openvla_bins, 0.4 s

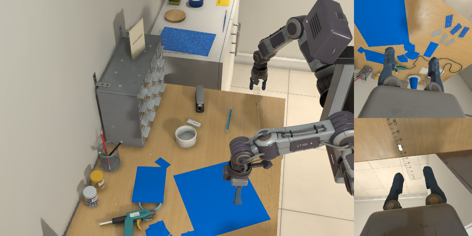R 383 -149 2087, 2 71 70, -100 -3 6, 42. L 181 215 1326, 2 71 71, -4 71 -70, 72. Base. Camera 1400, -2 -71 -71

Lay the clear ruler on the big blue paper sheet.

128 129 130 128 128 128 148 128 128 128 128 128 128 255 128 128 128
